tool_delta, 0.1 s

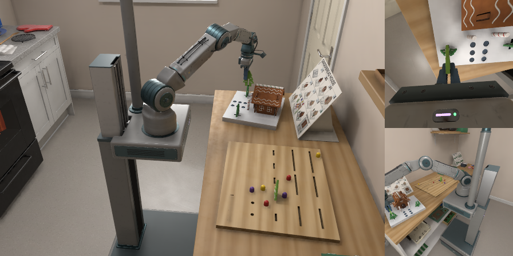R 290 842 1809, 0 100 0, -34 0 -94, 6. Base. Camera 984, -1 55 84, 100 1 0

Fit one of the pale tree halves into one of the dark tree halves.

R501499505500500500497 B500500500
